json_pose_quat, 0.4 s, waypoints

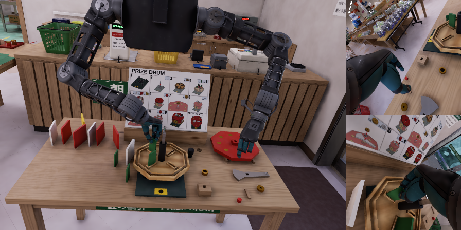R 349 6 925, 12 19 -98, -74 67 4, 1, tips 15 38 124, 23 54 125, 6 53 125, -11 43 56. L 465 362 973, 0 0 -100, -82 57 0, 30, tips 15 -16 124, 15 -77 125, 7 -43 74, -10 -41 66. Base. Camera 1208 -11 1516, -88 9 -47, 5 99 10
{"right": {"position": [0.349, 0.006, 0.925], "rotation": [0.091, -0.401, 0.909, 0.062], "gripper": 0.001, "thumb": [0.015, 0.038, 0.124], "index": [0.023, 0.054, 0.125], "middle": [0.006, 0.053, 0.125], "ring": [-0.011, 0.043, 0.056]}, "left": {"position": [0.465, 0.362, 0.973], "rotation": [0.001, 0.463, -0.887, -0.001], "gripper": 0.030, "thumb": [0.015, -0.016, 0.124], "index": [0.015, -0.077, 0.125], "middle": [0.007, -0.043, 0.074], "ring": [-0.010, -0.041, 0.066]}, "base": [0.000, 0.000, 0.000]}

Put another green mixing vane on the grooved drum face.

{"right": {"position": [0.348, 0.006, 0.916], "rotation": [0.091, -0.401, 0.910, 0.061], "gripper": 0.000, "thumb": [0.016, 0.050, 0.120], "index": [0.022, 0.047, 0.122], "middle": [0.005, 0.047, 0.122]}, "left": {"gripper": 0.029}}
